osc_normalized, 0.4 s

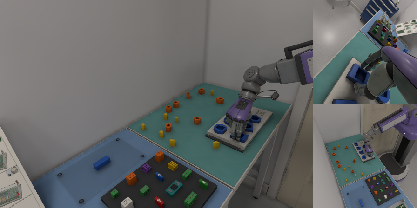R 502 43 780, 1 2 -100, 0 100 2, 40, tips 16 19 122, 24 75 123, 7 75 123, -8 29 65, -17 31 57. Base. Camera 280 704 1272, 63 -62 -47, -72 -69 -6

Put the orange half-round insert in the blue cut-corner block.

[0.002, 0.002, 0.103, 0.000, 0.000, 0.000, -0.08, -0.008, -0.008, 0.000, 0.000, 0.017, 0.000, 0.000, 0.015, -0.001, -0.006, 0.006, 0.055, -0.001, -0.001, 0.050, 0.000, 0.000, 0.000]
